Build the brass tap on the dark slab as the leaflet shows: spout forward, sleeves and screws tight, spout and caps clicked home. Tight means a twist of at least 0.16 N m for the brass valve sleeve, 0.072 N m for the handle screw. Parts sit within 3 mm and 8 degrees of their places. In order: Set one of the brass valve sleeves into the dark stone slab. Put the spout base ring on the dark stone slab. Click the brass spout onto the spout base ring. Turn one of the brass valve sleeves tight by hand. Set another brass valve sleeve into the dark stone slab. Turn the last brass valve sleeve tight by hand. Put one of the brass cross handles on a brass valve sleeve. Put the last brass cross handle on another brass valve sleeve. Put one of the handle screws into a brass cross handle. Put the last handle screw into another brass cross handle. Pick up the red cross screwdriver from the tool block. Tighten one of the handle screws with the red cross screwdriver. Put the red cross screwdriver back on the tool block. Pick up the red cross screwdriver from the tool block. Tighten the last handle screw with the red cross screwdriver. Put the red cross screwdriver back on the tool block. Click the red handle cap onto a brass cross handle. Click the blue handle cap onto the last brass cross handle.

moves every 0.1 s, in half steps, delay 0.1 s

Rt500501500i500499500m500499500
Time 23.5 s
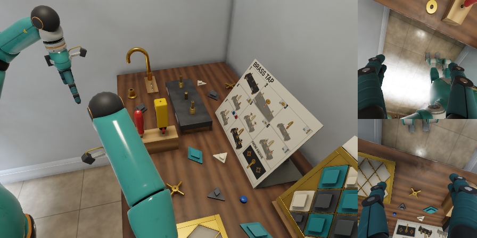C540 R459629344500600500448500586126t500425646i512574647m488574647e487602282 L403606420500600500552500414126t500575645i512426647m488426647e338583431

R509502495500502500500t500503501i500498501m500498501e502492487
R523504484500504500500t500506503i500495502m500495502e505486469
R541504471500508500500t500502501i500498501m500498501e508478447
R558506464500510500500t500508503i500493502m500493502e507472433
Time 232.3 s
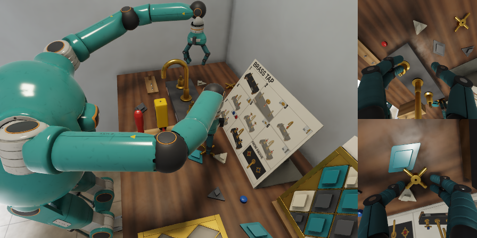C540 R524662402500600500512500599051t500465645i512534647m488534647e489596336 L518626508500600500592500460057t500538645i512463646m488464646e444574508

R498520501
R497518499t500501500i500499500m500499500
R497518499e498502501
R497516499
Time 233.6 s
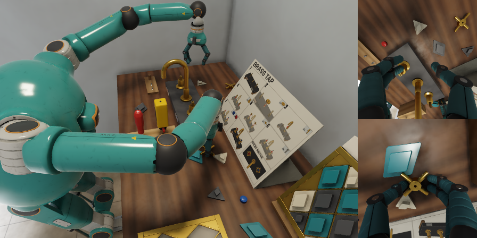C540 R523667402500600500512500599037t500472645i512527647m488527647e489598336 L518626508500600500592500460057t500538645i512463646m488464646e444574508

Rt500505500i500495500m500495500
Rt500505500i500495500m500495500
Rt500501500i500499500m500499500
Rt500506498i500495498m500495498
Rt500512496i500491497m500491497
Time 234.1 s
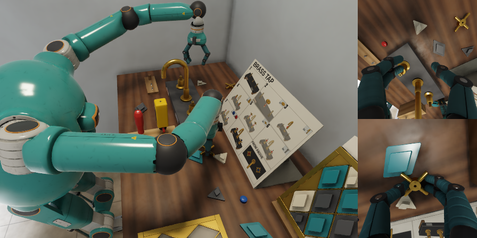C540 R523667402500600500512500599030t500476646i512523647m488523647e489598336 L518626508500600500592500460057t500538645i512463646m488464646e444574508

Rt500517494i500487496m500487496
hold
R500498500t500516494i500487496
R500494500m500488496
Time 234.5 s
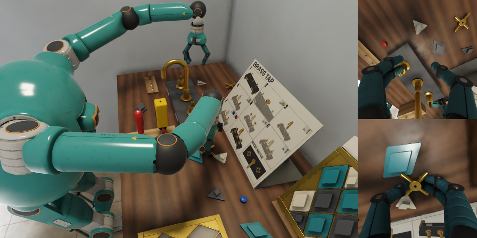C540 R523667402500600500512500599027t500478645i512522646m488522646e489598336 L518626508500600500592500460057t500538645i512463646m488464646e444574508

R500486500
R501480502
R502476503
R503476501
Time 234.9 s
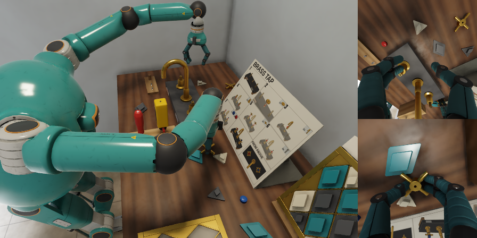C540 R524664402500600500512500599027t500478645i512522646m488522646e489596336 L518626508500600500592500460057t500538645i512463646m488464646e444574508

R502476499
R502480499
R500486500
R500492500
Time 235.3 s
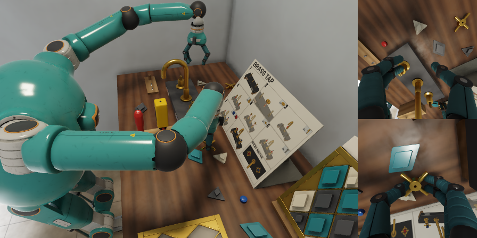C540 R524659402500600500512500599027t500478645i512522646m488522646e489594336 L518626508500600500592500460057t500538645i512463646m488464646e444574508

hold
hold
hold
R499488505500494500500
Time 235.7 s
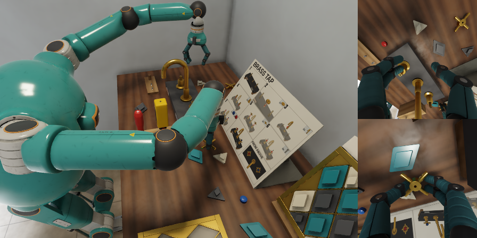C540 R524659402500600500512500599027t500478645i512522646m488522646e489594336 L518626508500600500592500460057t500538645i512463646m488464646e444574508

R497474511500486500500
R496462516500480500500
R495456519500474500500
R494452525500470500500
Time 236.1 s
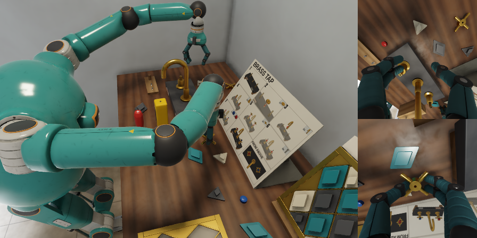C540 R523651405500600500498500600027t500478645i512522646m488522646e489591339 L518626508500600500592500460057t500538645i512463646m488464646e444574508

R491452528500468500500
R489456529500466500500
R488462530500464500500e497476527
R487468533500466500500
